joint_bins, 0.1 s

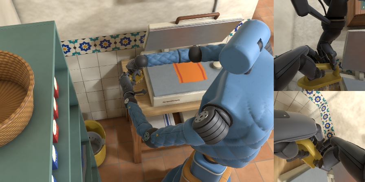R joints 59 1 -63 57 12 -87 46, 606 -87 194, -12 -36 -92, 99 -10 -9, 19, tips 17 28 123, 25 63 125, 6 65 125, -14 58 121. L joints 39 11 -54 57 -14 13 90, 609 -40 195, 26 -82 -51, -83 9 -56, 23, tips 17 -25 123, 25 -65 125, 6 -66 125, -14 -65 121. Torso joints 630. Camera -81 843 1431, 38 -51 -77, -82 -58 -1

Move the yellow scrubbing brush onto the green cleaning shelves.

128 128 128 128 128 128 128 11 128 128 128 128 128 128 128 128 128 128 128 128 128 128 128 128 128 128 128 49 128 127 128 128 127 128 128 128 128 128 129 128 128
